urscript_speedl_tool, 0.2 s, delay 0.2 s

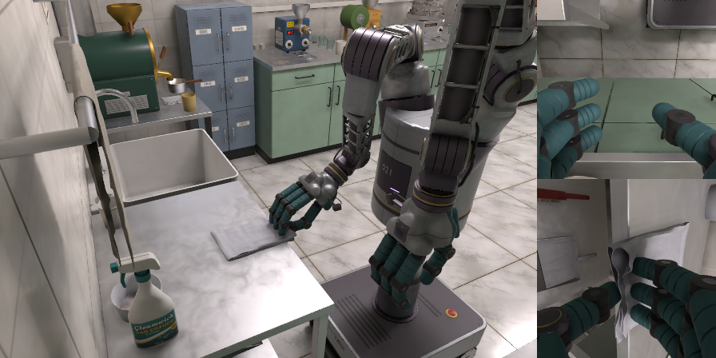R 46 824 1049, -72 61 -34, -55 -79 -26, 9, tips 0 -19 232, 37 17 235, 0 18 235, -37 17 235. L 338 689 658, 0 100 0, 90 0 43, 69, tips 0 50 232, 37 -48 235, 0 -48 235, -37 -48 235. Camera 1695, 0 52 86, 100 0 0

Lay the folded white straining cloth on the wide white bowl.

speedl(in_tool([0.003, 0.005, -0.006, 0.05, -0.01, -0.02]), a=5) # right
rq_move(255) # right
set_thumb([0.000, 0.014, -0.002]) # right
set_index([0.000, -0.017, -0.002]) # right
set_middle([0.000, -0.016, 0.000]) # right
set_ring([0.000, -0.017, -0.001]) # right
speedl(in_tool([0.000, 0.000, 0.000, 0.00, 0.00, 0.00]), a=5) # left
rq_move(167) # left
set_thumb([0.000, 0.000, 0.000]) # left
set_index([0.000, 0.000, 0.000]) # left
set_middle([0.000, 0.000, 0.000]) # left
set_ring([0.000, 0.000, 0.000]) # left
